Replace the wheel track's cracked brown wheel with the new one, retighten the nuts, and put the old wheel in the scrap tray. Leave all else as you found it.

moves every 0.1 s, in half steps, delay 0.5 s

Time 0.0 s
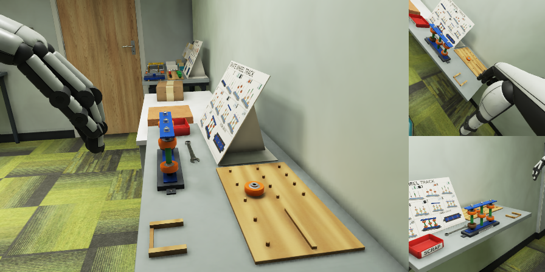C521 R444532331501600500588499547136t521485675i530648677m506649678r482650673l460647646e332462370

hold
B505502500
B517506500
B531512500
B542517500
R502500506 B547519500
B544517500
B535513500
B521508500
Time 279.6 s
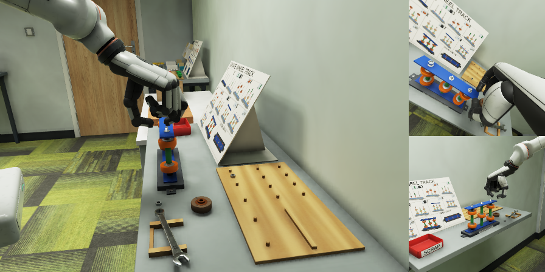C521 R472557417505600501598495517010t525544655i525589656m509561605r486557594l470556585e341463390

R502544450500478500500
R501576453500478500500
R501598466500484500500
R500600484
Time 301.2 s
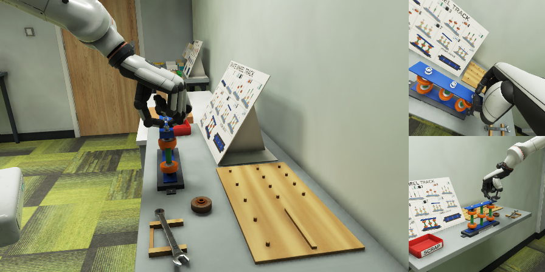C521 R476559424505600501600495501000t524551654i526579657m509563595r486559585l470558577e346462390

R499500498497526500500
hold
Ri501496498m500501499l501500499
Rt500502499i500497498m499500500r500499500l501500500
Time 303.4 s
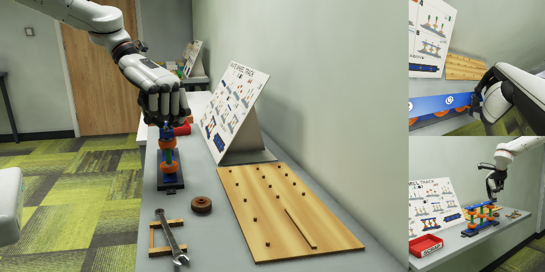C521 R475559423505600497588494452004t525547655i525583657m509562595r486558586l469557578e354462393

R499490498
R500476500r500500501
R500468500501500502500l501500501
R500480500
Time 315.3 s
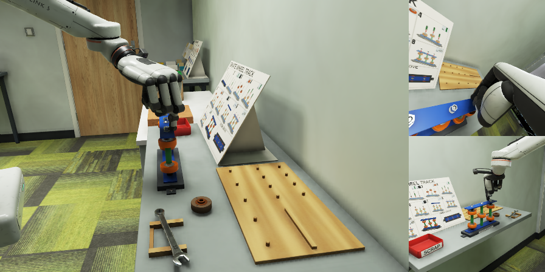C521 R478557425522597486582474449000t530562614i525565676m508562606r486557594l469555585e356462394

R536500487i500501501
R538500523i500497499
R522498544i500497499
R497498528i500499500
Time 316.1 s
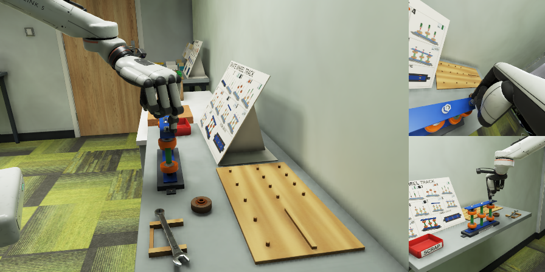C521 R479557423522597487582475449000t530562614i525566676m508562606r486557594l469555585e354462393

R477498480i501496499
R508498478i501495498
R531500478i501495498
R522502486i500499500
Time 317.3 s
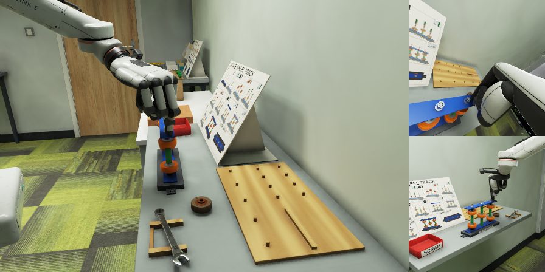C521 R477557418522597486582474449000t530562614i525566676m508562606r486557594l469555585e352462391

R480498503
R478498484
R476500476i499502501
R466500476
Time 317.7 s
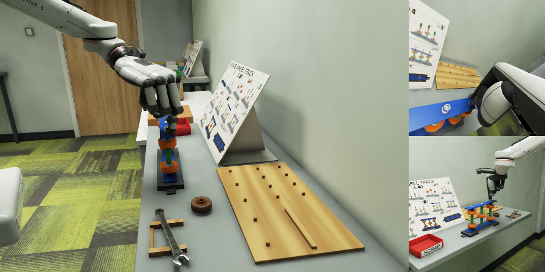C521 R479557424522597486582474449000t530562614i525566676m508562606r486557594l469555585e356462394

R472498481i500497499
R507498479i501495499
R534500488
R538502523
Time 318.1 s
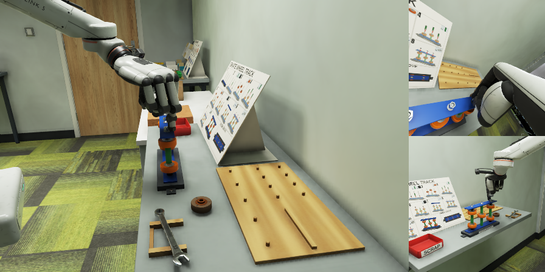C521 R477557424522596486582474449000t530562614i524571678m508562606r486557594l469555585e354462393

R523498543i500501501
R498498530
R480498503
R476500483
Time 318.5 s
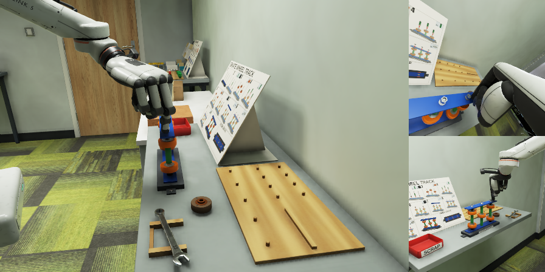C521 R475557419522597486582474449000t530562614i525567676m508562606r486557594l469555585e350462391

R476500476
R467500477i500496499
R475498481i500494498
R508498478i500493498
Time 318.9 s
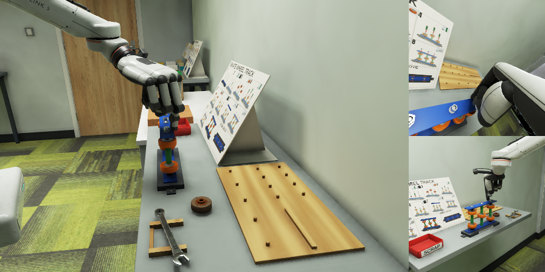C521 R478557425522597486582474449000t530562614i525569677m508562606r486557594l469555585e355462394

R534500488
R538502523i499500500
R523498543i500502501
R498498530
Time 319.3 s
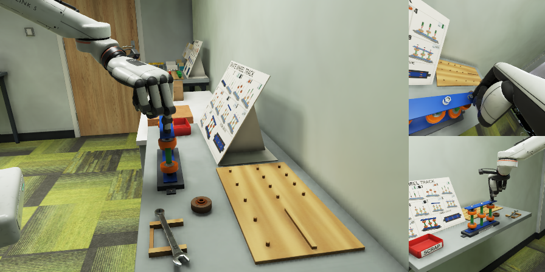C521 R473557421522597486582474449000t530562614i524571678m508562606r486557594l469555585e351462391

R480498503
R476498486
R476500476
R469500476
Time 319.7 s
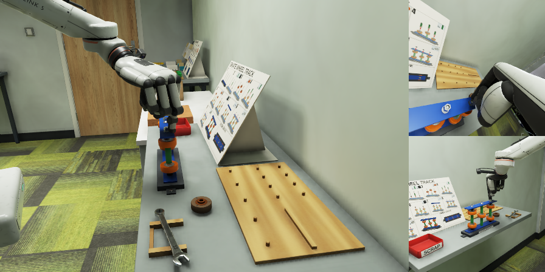C521 R479557423522597487582475449000t530562614i525566676m508562606r486557594l469555585e354462393

R475498481i500494498
R507498479i500494498
R534500488i500497499
R538502523i500501500
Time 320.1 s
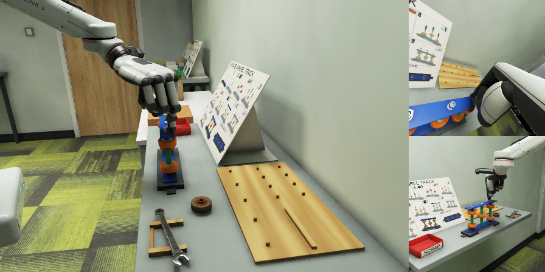C521 R477557424522596486582474449000t530562614i524572678m508562606r486557594l469555585e354462393

R523500543i500503501
R498498530
R480498503i499502501
R475498484i499502501
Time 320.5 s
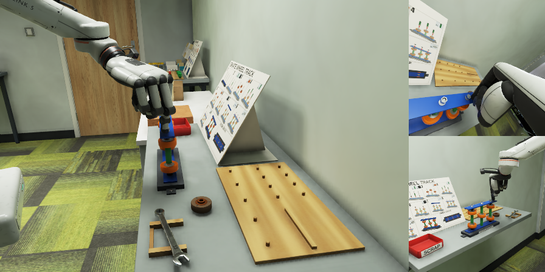C521 R475557419522597486582474449000t530562614i525565676m508562606r486557594l469555585e350462391

R476500476
R470500478
R476498483i501494498
R507498479i501494498
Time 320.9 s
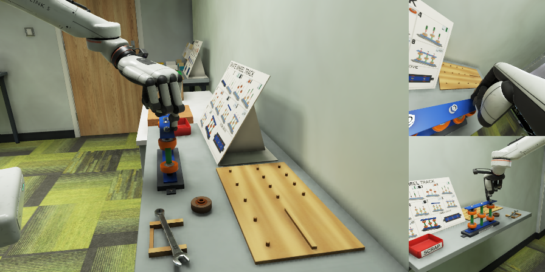C521 R478557425522597486582474449000t530562614i525568677m508562606r486557594l469555585e355462394

R528500478
R522502486
Ri500502501
hold
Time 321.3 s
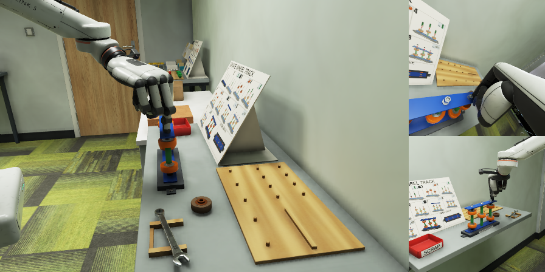C521 R473557421522597486582474449000t530562614i524570677m508562606r486557594l469555585e351462391

Ri499503501
hold
hold
R500498500
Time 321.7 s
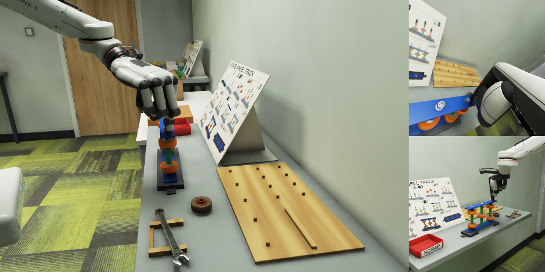C521 R477557418522597486582475449000t530562614i525565676m508562606r486557594l469555585e352462391

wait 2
R514498527
R522498551
R505500539
R482500509
R476498488
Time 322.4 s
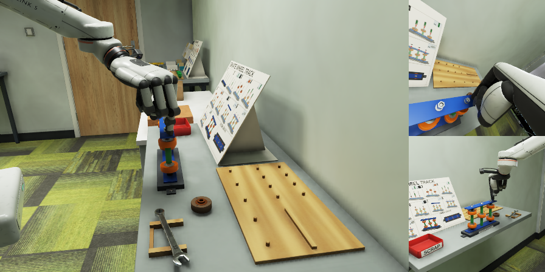C521 R477557418522597486582474449000t530562614i524568677m508562606r486557594l469555585e352462391

R480498478
R472502474
R470502481i501494498
R497500480i501493498
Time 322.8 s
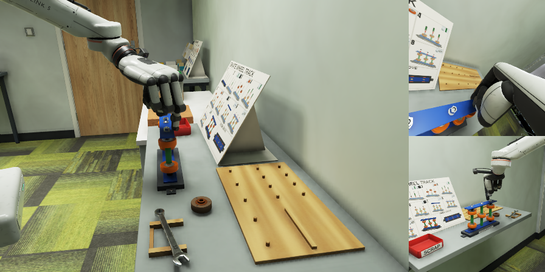C521 R479557425522597486582474449000t530562614i524568677m508562606r486557594l469555585e356462395

R529498482
R540500512i500499500
R530500542i500502501
R506500536
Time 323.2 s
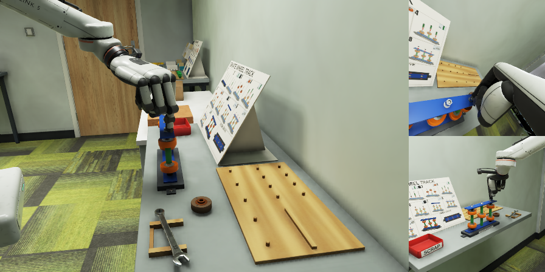C521 R475556422522597486582474449000t530562614i524572678m508562606r486557594l469555585e351462391

R483498511
R476498488
R478498479
R472502477i500497499
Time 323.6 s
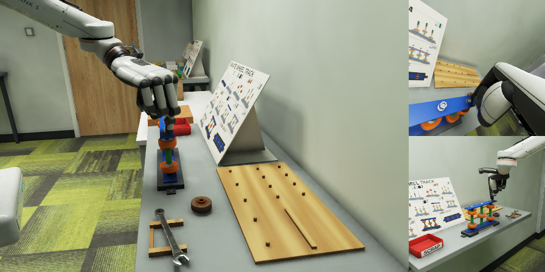C521 R478557421522597487582475449000t530562614i525566676m508562606r486557594l469555585e353462393

R470502481
R497500480
R531498481i500496499
R541500511
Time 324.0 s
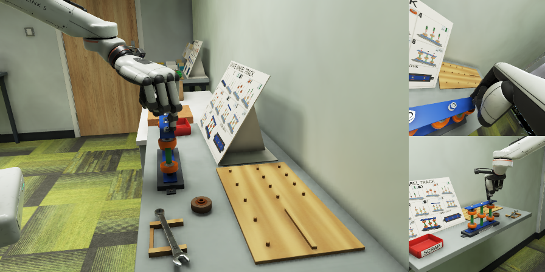C521 R477556425522596486582474449000t530562614i524571678m508562606r486557594l469555585e354462393

R532500544i500499500
R504500538
R482498509
R475498487
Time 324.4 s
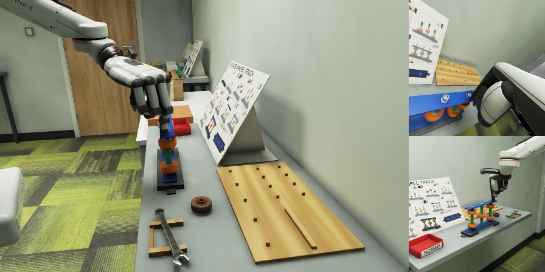C521 R473556420523596486582474449000t530562614i524569677m508562606r486557594l469555585e350462390

R478498479i500499500
R473502478i500497499
R470502481i501495498
R497502480i501493498
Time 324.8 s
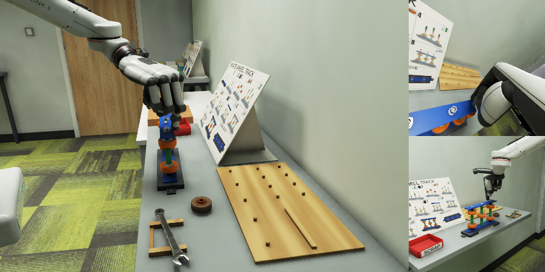C521 R479557426522597486582474449000t530562614i524567677m508562606r486557594l469555585e356462394

R532500483
R540500512i500501500
R530498542i500503501
R506498536i500502501
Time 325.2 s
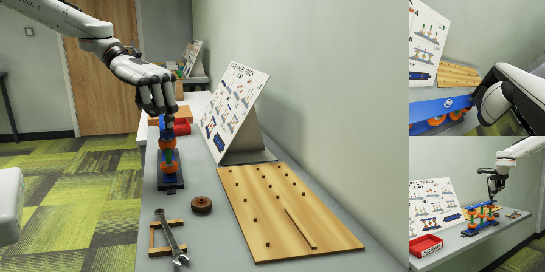C521 R475556422522597486582474449000t530562614i524573678m508562606r486557594l469555585e351462391

R482500509
R475498487i499502501
R478498479
R472502477
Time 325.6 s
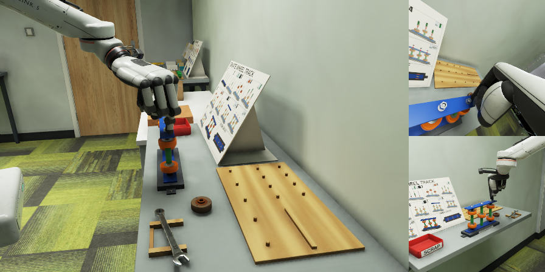C521 R478557421522597487582475449000t530562614i525565676m508562606r486557594l469555585e354462393

R470502481i501495499
R497502480i501495498
R528500478i501496499
R526500482i500500501
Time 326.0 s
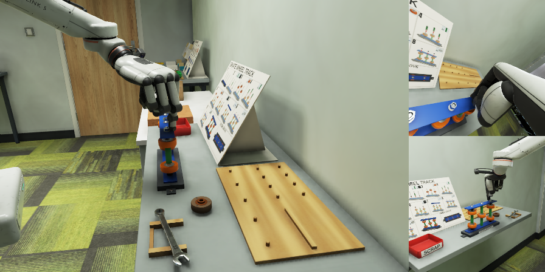C521 R477556425522596486582474449000t530562614i524571678m508562606r486557594l469555585e354462393

R509498493
Ri500501500
Ri499502501
R501500504
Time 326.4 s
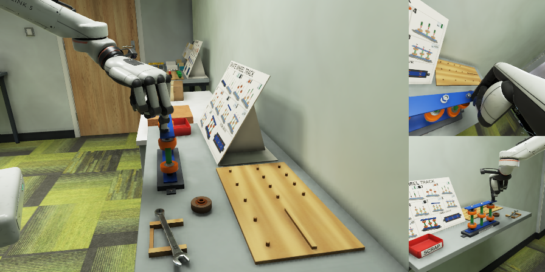C521 R474556420523596486582474449000t530562614i525567676m508562606r486557594l469555585e350462390

R512500529i499503501
R522500554
R513498571
R496498582
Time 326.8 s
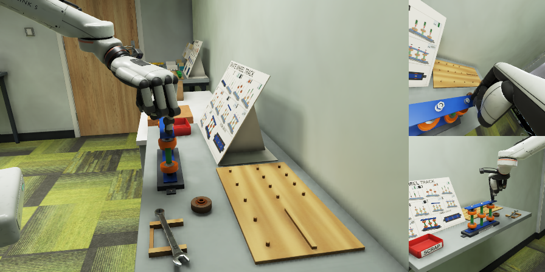C521 R477557418522597486582474449000t530562614i525565676m508562606r486557594l469555585e352462391

R487498584
R485500578
R481500548
R476500511
